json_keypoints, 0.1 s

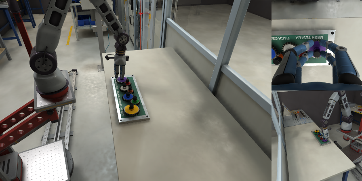R 669 -12 917, -10 2 -99, 21 98 0, 14, tips 19 -15 146, 18 15 146, -18 17 147, -18 -17 147. Base. Camera 358 -970 1548, 33 73 -60, 91 -41 0
{"arm": {"points": [681.6, -14.8, 1036.6, 665.4, -28.3, 917.2, 672.7, 4.5, 917.3], "thumb": [18.8, -14.7, 146.2], "index": [18.4, 14.9, 146.4], "middle": [-18.4, 16.7, 147.0], "ring": [-18.4, -16.7, 147.1]}, "base": [0.0, 0.0, 0.000]}

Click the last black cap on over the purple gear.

{"arm": {"points": [681.6, -14.8, 1032.6, 665.4, -28.3, 913.2, 672.7, 4.5, 913.3], "thumb": [18.7, -14.8, 146.2], "index": [18.4, 15.2, 146.5], "middle": [-18.4, 6.7, 144.0], "ring": [-18.4, -6.7, 144.1]}, "base": [0.1, 0.2, 0.000]}
